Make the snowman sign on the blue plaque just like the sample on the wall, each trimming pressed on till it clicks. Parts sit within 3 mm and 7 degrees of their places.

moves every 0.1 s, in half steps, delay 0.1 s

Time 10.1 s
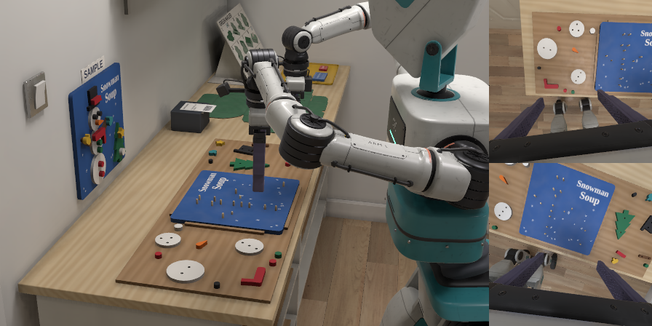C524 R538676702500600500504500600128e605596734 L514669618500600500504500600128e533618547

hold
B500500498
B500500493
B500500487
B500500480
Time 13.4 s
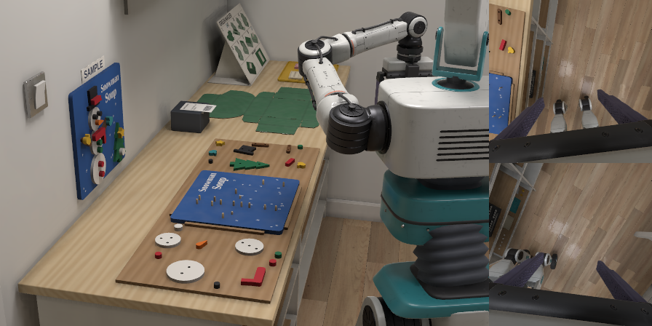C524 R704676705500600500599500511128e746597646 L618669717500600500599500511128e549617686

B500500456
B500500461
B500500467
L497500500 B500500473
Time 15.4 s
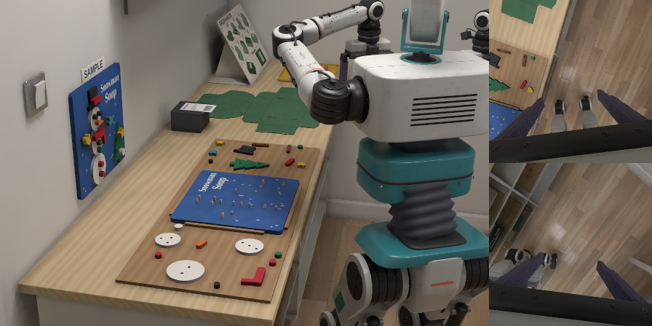C524 R682676772500600500596500526128e734596715 L595669770500600500596500527128e535618729

B508500509
R504498496 L503498497 B501500505
L503498497 B499500511
B500500522
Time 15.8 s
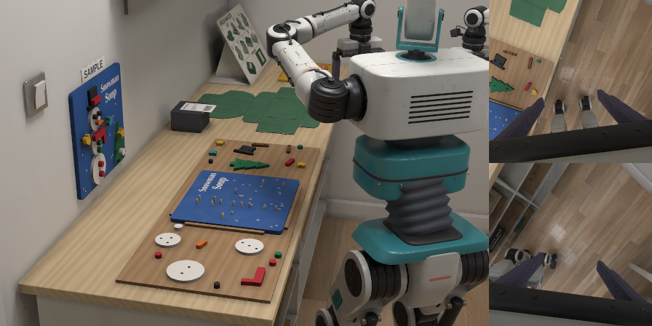C524 R678676777500600500596500529128e730596725 L591669772500600500595500530128e530618731

B500500532
R497500500 L497500500 B500500541
R497500500 B501500548
B501500555
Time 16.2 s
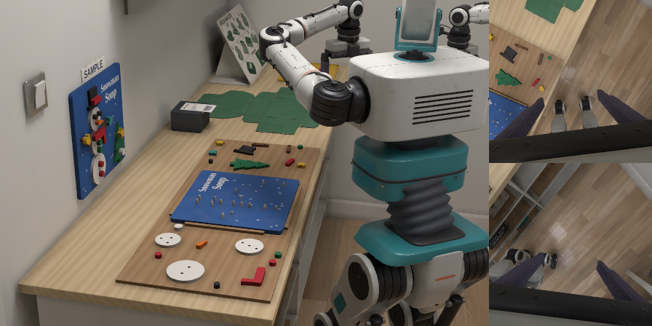C524 R665676783500600500592500539128e725596735 L580669769500600500592500540128e525618723

B500500562
L499500499 B500500568
B500500572
B500500576
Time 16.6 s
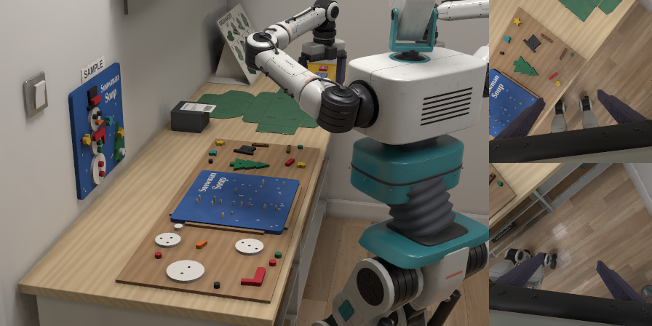C524 R641676790500600500583500556128e710596754 L560669760500600500582500557128e516618705

B500500579
B500500580
B500500581
B500500580
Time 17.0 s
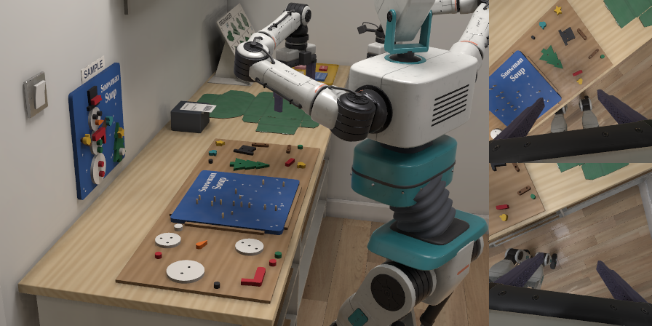C524 R611676792500600500567500575128e686596773 L539669743500600500566500575128e509618680

R499500499 B500500579
B500500576
R500500500 B500500572
B500500567
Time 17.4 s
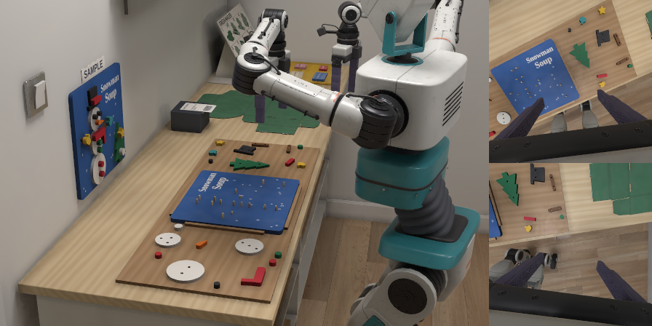C524 R581676787500600500547500588128e658596787 L523669723500600500547500588128e509618653

B500500562
B500500555
B500500548
R501500501 B500500540
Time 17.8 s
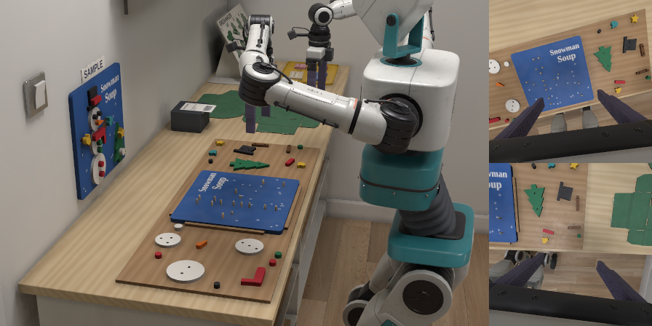C524 R559676779500600500530500595128e634596792 L514669705500600500530500595128e513618633

B500500531
L500500503 B500500522
B500500513
R501500501
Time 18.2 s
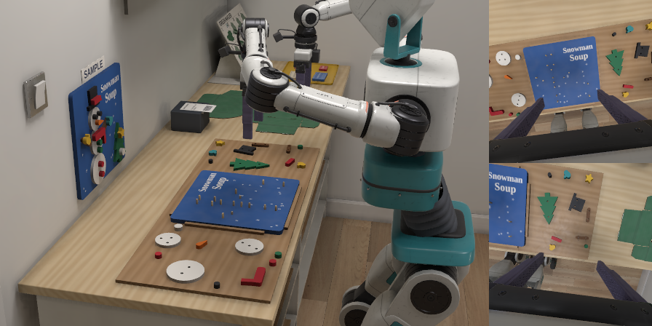C524 R550676774500600500522500597128e622596794 L511669696500600500522500598128e517618623

L501500501
hold
hold
hold
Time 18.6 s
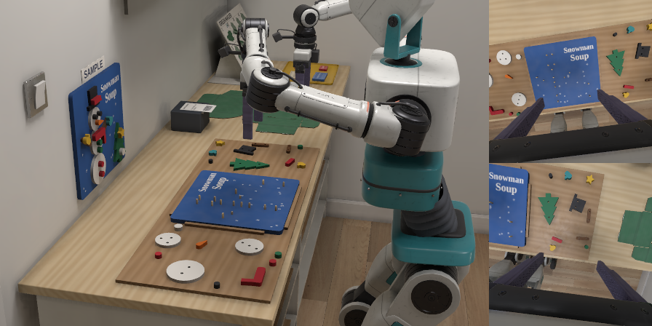C524 R550676773500600500522500598128e621596794 L511669696500600500521500598128e517618623

B502500502
B510500509
B519500517
B521500519
B512500511
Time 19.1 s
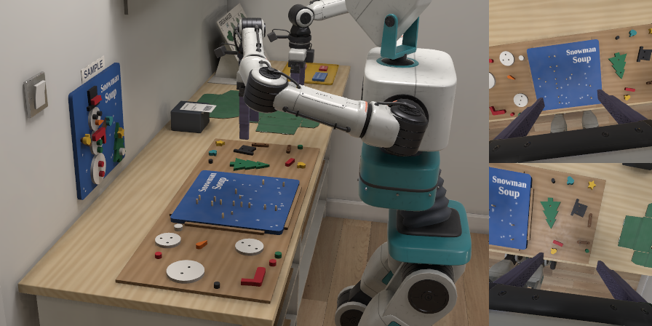C524 R543676772500600500519500598128e614596795 L507669694500600500519500598128e514618621

hold
hold
hold
hold
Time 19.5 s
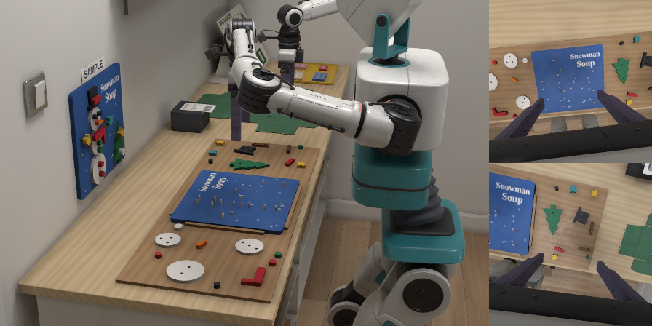C524 R538676772500600500517500598128e608596795 L503669692500600500517500599128e512618620

hold
hold
hold
hold
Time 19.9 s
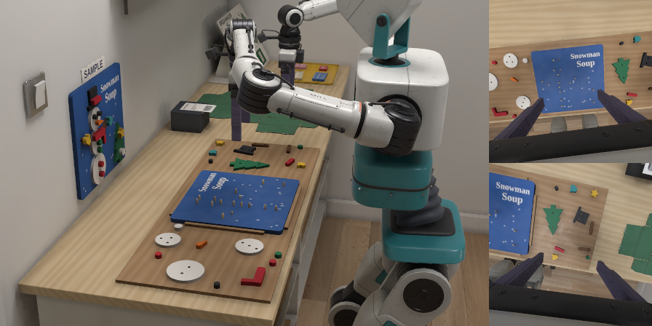C524 R538676772500600500517500598128e608596795 L503669692500600500517500599128e512618620

hold
R500500503500502500500
R500500511499504501500
R501498520497508503500
R501498525499510504500
R504500531499514504500e524514506
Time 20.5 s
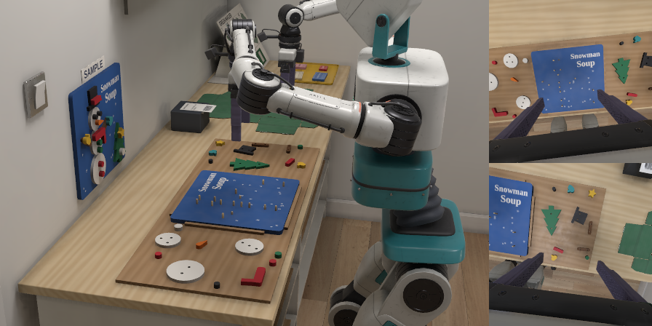C524 R538676774499600499521501598128e610598796 L503669692500600500517500599128e512618620

R506504535496516504500e529520507
R504506539495518506500
R504510542495518506500
R506514541492518506500
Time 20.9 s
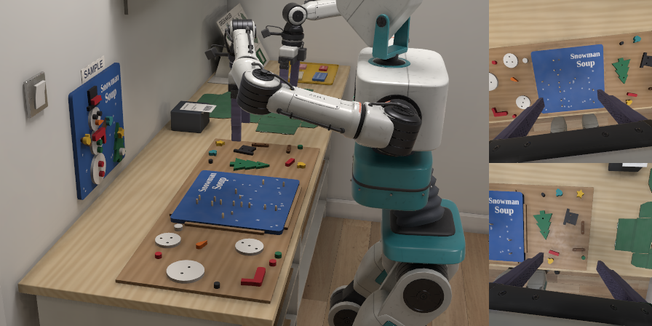C524 R539676780495600497530505595128e616603798 L503669692500600500517500599128e512618620

R506520538490520505500e527548515
R504526534490520505500e519554515
R501532528489518503500e513560515
R497538521489514500500e506560514
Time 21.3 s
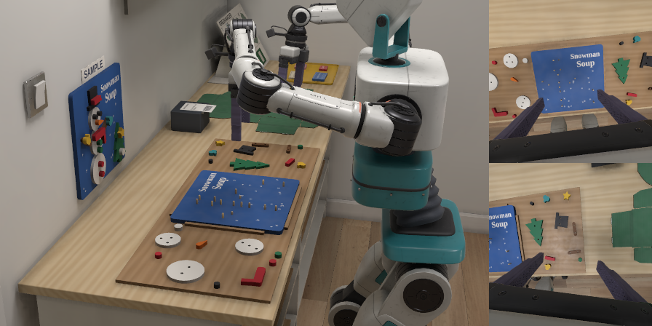C524 R540681790489599490545514588128e622614802 L503669692500600500517500599128e512618620

R491544513489512500500e496562513
R485546505489510500500e485568513
R477544498490506499500e475564512
R471544490491502497500
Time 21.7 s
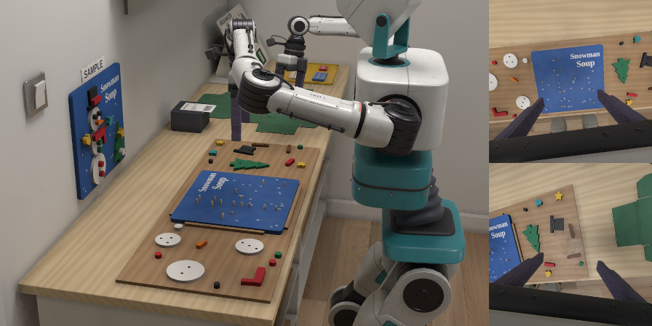C524 R538690793487597481553523582128e621628804 L503669692500600500517500599128e512618620

R465542484493500496500
R461538480496498496500e451548506
R458532478500496497500e445530504
R455524478504494496500e442518501
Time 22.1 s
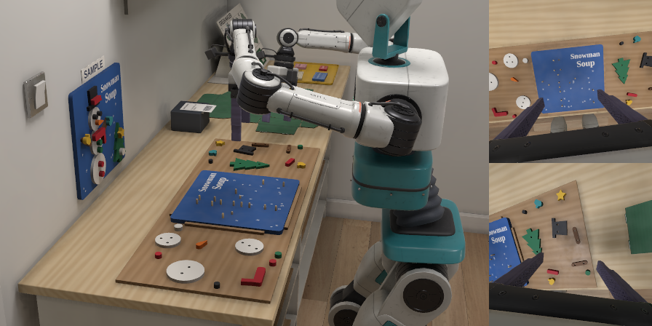C524 R530699790490596476554526580128e612640806 L503669692500600500517500599128e512617620

R455518478507492495500e439514498
R455512480507490495500e440504497
R458506486510490495500e445496495
R461498492514492497500e449492493
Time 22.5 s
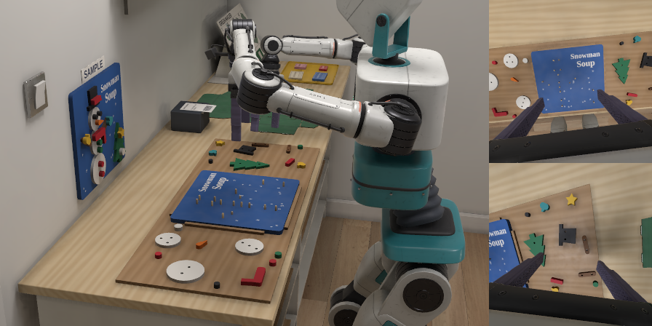C524 R522703785494597478550522584128e599643805 L503669692500600500517500599128e512618620

R464496494514494497500e450486492
R467492497514494497500e452484491
R470490500514494499500e461482492
R475490501514494499500e471482493
